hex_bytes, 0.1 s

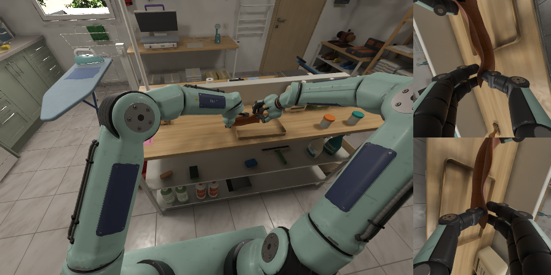R 285 541 694, -23 79 58, -26 -62 74, 0, tips 0 -5 176, 15 17 178, -15 16 177. L 123 542 669, 13 74 66, -12 67 -73, 1, tips 0 9 175, 15 -14 177, -15 -14 177. Camera 1585, 0 72 69, 100 0 0

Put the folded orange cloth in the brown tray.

70D84382F81A7F8821FEF8008008008008008008008008008B177288D7FF81780FFFF8007F17FF800800800800800800
